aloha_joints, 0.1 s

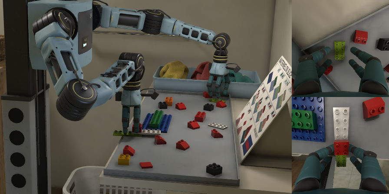R joints 32 45 -59 135 50 -104 158, 310 -135 36, 3 -1 -100, 9 -100 1, 18, tips 19 -15 130, 19 20 131, -19 34 131, -19 -34 131. L joints 83 37 -98 48 -86 77 -106, 601 356 50, 0 0 -100, -45 -90 0, 46, tips 18 31 131, 19 -31 131, -19 -31 131, -19 31 131. Torso joints 680. Base. Camera 552 -1675 559, -12 96 -26, 99 13 3
[1.455, 0.652, -1.714, 0.833, -1.497, 1.351, -1.853, 0.41, 0.018, 0.031, 0.131, 0.019, -0.031, 0.131, -0.019, -0.031, 0.131, -0.019, 0.031, 0.131, 0.567, 0.788, -1.033, 2.350, 0.881, -1.823, 2.754, 0.16, 0.019, -0.015, 0.130, 0.019, 0.020, 0.131, -0.019, 0.034, 0.131, -0.019, -0.034, 0.131, 0.680, 0.000, 0.000, 0.000]

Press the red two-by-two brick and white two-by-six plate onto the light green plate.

[1.454, 0.650, -1.714, 0.829, -1.496, 1.352, -1.855, 0.41, 0.018, 0.032, 0.131, 0.019, -0.031, 0.131, -0.019, -0.031, 0.131, -0.019, 0.031, 0.131, 0.559, 0.791, -1.039, 2.341, 0.874, -1.810, 2.747, 0.03, 0.019, 0.011, 0.118, 0.019, -0.022, 0.105, -0.019, 0.034, 0.131, -0.019, -0.034, 0.131, 0.679, 0.000, 0.000, 0.000]
